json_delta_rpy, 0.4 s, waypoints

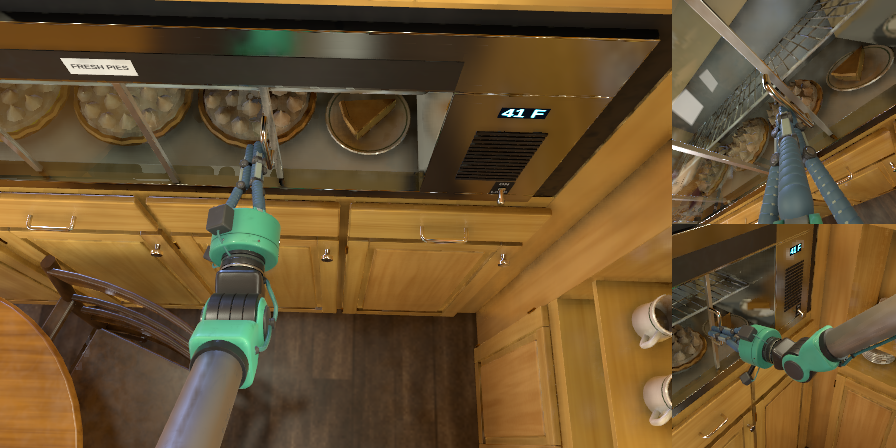R 926 -20 511, 98 1 -17, 1 -100 0, 2. Camera 488 -158 1349, 35 0 -94, 3 -100 1

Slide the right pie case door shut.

{"arm": {"position": {"x": 1.1, "y": -45.0, "z": 0.6}, "rotation": {"roll": 0.0, "pitch": 0.0, "yaw": -0.2}, "grip": 0.00}}
